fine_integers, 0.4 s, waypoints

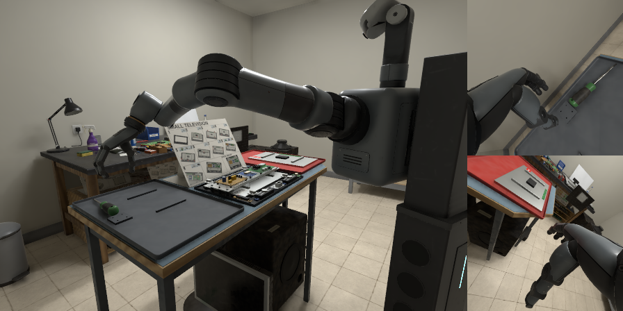R 471 -513 73, 0 0 -100, 98 21 0, 96, tips 17 -26 116, 31 121 114, 6 122 115, -20 122 111. L 441 696 160, -3 -1 -100, 16 -99 1, 62, tips 17 -7 124, 27 -86 125, 6 -86 125, -16 -86 121. Base. Camera -389 722 370, 87 -45 -22, -46 -89 -1
47091,-51289,7332,-19738,-24432,-29,9600,1650,-2642,11587,3075,12085,11381,560,12229,11503,-1954,12188,11127,44132,69616,16046,31202,2494,-530,6199,1703,-745,12396,2713,-8604,12497,560,-8582,12453,-1610,-8613,12101,0,0,0

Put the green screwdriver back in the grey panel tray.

47122,-51247,7234,-19803,-24386,6,9600,1633,-2977,11407,3029,12052,11436,560,12227,11508,-1995,12169,11135,42324,68301,18446,31248,2703,-29,6186,1693,-759,12397,2767,-8650,12517,560,-8601,12455,-1608,-8586,12098,-5,0,-9
